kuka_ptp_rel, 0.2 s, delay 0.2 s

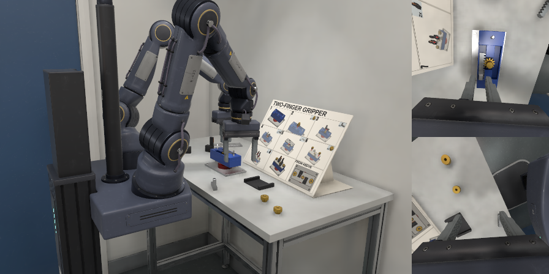R joints -16 8 -5 126 -24 52 -41, 326 -194 985, 0 1 -100, -93 38 0, 79. L joints -37 37 -23 98 -7 53 111, 456 88 967, 0 0 -100, -100 2 0, 20. Torso joints 530. Base. Camera -314 -1079 1326, 49 84 -24, 87 -50 0

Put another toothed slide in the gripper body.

R: PTP_REL {A1 -4.40, A2 5.01, A3 1.30, A4 2.75, A5 -2.03, A6 -5.29, A7 9.32}
R: GRIP(31.8)
L: PTP_REL {A1 8.41, A2 1.17, A3 3.39, A4 -4.52, A5 -2.30, A6 1.14, A7 -19.54}
L: GRIP(69.8)
